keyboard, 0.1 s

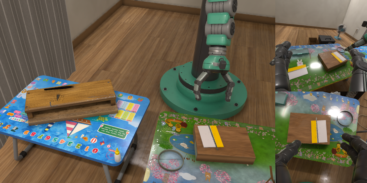R 276 601 759, -6 86 -50, -100 -7 -2, 90, tips 0 -54 145, 12 53 146, -12 52 147. L 561 518 807, -55 17 -82, -83 -11 54, 126, tips 0 75 145, 12 -74 147, -12 -74 147. Camera 1055, 1 61 79, 100 -1 0

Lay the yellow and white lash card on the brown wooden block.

esc
